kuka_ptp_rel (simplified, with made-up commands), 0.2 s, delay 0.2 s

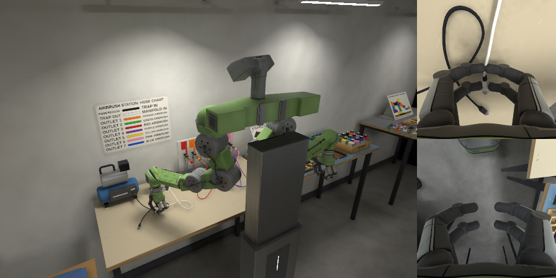R joints 102 -41 86 73 108 161 11, 16 -512 195, 0 0 -100, 100 -8 0, 25, tips 18 -21 131, 18 21 130, -18 21 131, -18 -21 131. L joints 29 -26 81 30 33 -103 24, 418 382 26, 0 -1 -100, -93 -36 0, 0, tips 18 4 130, 18 -9 130, -18 -13 131, -18 11 129. Torso joints 832. Base. Camera -776 668 982, 81 -43 -39, -48 -88 -3

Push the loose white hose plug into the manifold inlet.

R: GRIP(25.1)
L: PTP_REL {A1 0.04, A2 -0.58, A3 1.14, A4 0.43, A5 0.63, A6 -1.44, A7 -1.85}
